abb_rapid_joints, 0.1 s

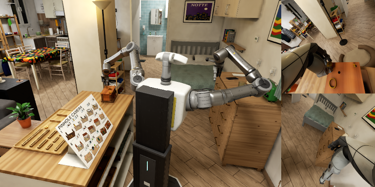R joints 76 71 -31 111 -102 102 -129, 546 -238 327, 0 0 -100, 100 0 0, 104, tips 9 -10 133, 25 112 135, 7 113 135, -11 113 131. L joints 117 54 128 89 -86 -36 -72, 377 775 117, 0 1 -100, -56 -83 0, 14, tips 16 -37 134, 25 -69 136, 6 -65 134, -11 -47 60. Torso joints 697. Base. Camera -930 -368 808, 79 44 -42, 49 -87 0
T_ROB_R: MoveAbsJ [75.7,70.7,-30.6,111.0,-102.3,102.0,-128.7], vmax, fine, tool0;
T_ROB_R: g_MoveTo 103.7;
T_ROB_R: Set_thumb [8.8,-10.0,133.1];
T_ROB_R: Set_index [24.9,112.2,134.9];
T_ROB_R: Set_middle [6.5,112.7,135.3];
T_ROB_R: Set_ring [-11.4,113.1,131.3];
T_ROB_L: MoveAbsJ [116.9,53.5,128.4,88.8,-86.1,-36.1,-72.5], vmax, fine, tool0;
T_ROB_L: g_MoveTo 13.8;
T_ROB_L: Set_thumb [16.4,-37.1,133.7];
T_ROB_L: Set_index [25.4,-69.3,135.6];
T_ROB_L: Set_middle [6.1,-64.9,133.9];
T_ROB_L: Set_ring [-10.8,-47.1,60.0];
Set_torso [696.5];
Set_base [0.0,0.0,0.0];

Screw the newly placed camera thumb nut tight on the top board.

T_ROB_R: MoveAbsJ [75.8,70.7,-30.6,110.9,-102.3,102.1,-128.8], vmax, fine, tool0;
T_ROB_L: MoveAbsJ [118.0,55.8,128.8,87.5,-87.5,-38.8,-77.5], vmax, fine, tool0;
T_ROB_L: g_MoveTo 0.2;
T_ROB_L: Set_thumb [17.4,-67.1,120.7];
T_ROB_L: Set_index [22.5,-49.9,128.6];
T_ROB_L: Set_middle [6.3,-54.0,128.6];
T_ROB_L: Set_ring [-10.8,-46.5,60.3];
Set_torso [695.5];
Set_base [0.1,0.0,0.0];
